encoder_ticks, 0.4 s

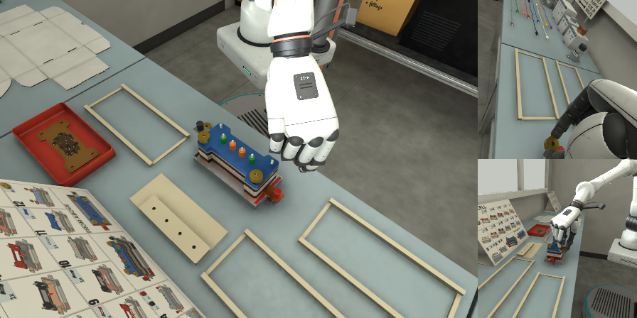R joints -56 11 106 11 33 -38, 351 544 111, -1 1 -100, 32 95 0, 8, tips 22 47 176, 22 88 178, 10 64 89, -14 60 80, -31 59 72. Torso joints 428. Base. Camera 632 753 561, -32 -48 -82, -85 53 2
1406,2169,3251,2178,2428,1617,8,22,47,176,22,88,178,10,64,89,-14,60,80,-31,59,72,428,0,0,2048

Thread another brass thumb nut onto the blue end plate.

1396,2134,3257,1837,2442,2112,0,22,59,173,24,76,174,10,64,89,-14,60,79,-30,59,72,428,0,0,2048
